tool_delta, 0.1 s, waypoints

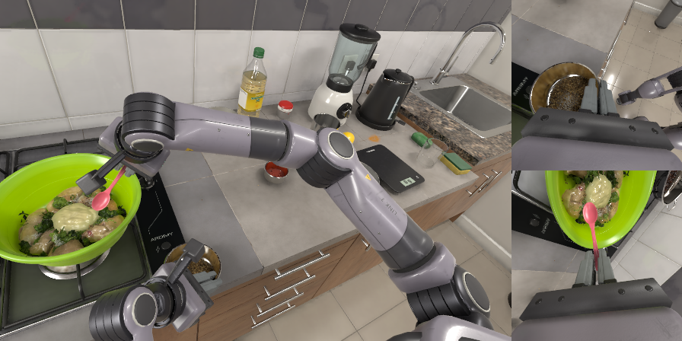R -181 396 391, -38 82 42, -86 -48 16, 11. L 4 537 245, 49 68 54, 69 7 -72, 8. Camera 624, 12 68 72, 99 -17 0

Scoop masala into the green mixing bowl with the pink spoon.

R495471483520510518489 L501500501501506501492
